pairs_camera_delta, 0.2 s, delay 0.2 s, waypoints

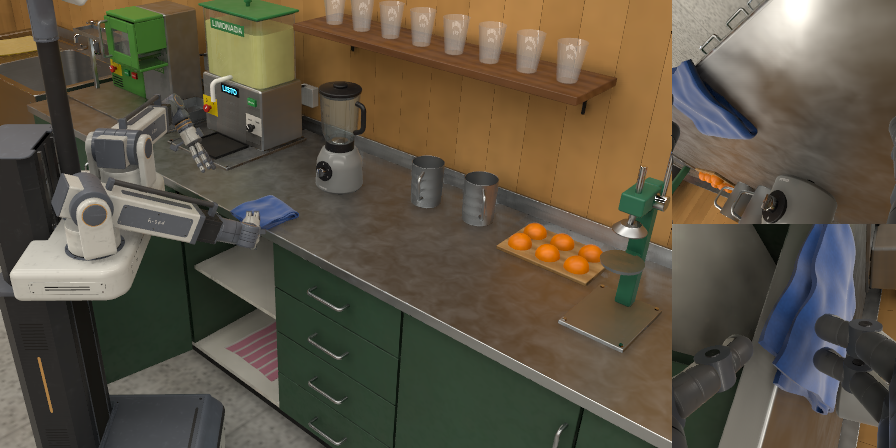R -261 15 2345, -2 -7 100, 0 -100 -7, 37, tips 0 -28 145, 12 27 146, -12 26 147. L -445 -202 2567, 51 86 9, 1 -11 99, 126, tips 0 76 146, 12 -74 147, -12 -74 147. Camera 2073, 1 -87 -49

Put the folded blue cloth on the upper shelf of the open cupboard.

R: position x=-10 y=+4 z=-2 rotation rx=+7.3 ry=+4.1 rz=+1.6 thumb thumb_x=+0 thumb_y=+0 thumb_z=+0 index index_x=+0 index_y=+0 index_z=+0 middle middle_x=+0 middle_y=+0 middle_z=+0 | L: position x=+0 y=+0 z=+1 grip=-1 thumb thumb_x=+0 thumb_y=+0 thumb_z=+0 index index_x=+0 index_y=+0 index_z=+0 middle middle_x=+0 middle_y=+0 middle_z=+0
